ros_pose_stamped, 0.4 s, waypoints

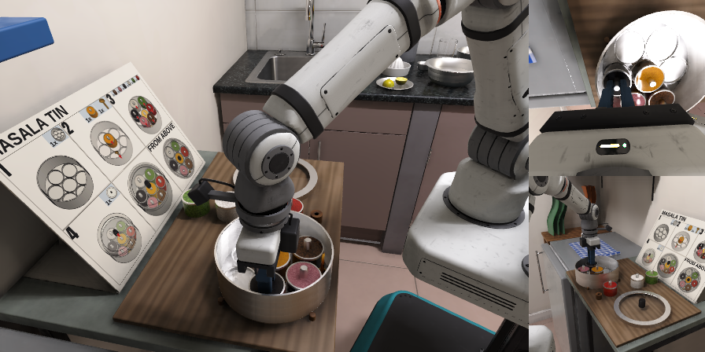R 286 522 73, 0 0 -100, 42 -91 0, 12. Camera 72 793 490, 51 -65 -56, -80 -60 -3
pose: {position: {x: 0.2856, y: 0.5223, z: 0.0725}, orientation: {x: 0.977, y: 0.213, z: 0.000, w: 0.002}}
gripper: {position: 0.0120}

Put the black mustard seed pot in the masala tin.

pose: {position: {x: 0.2856, y: 0.5220, z: 0.0689}, orientation: {x: 0.977, y: 0.213, z: 0.001, w: 0.000}}
gripper: {position: 0.0280}
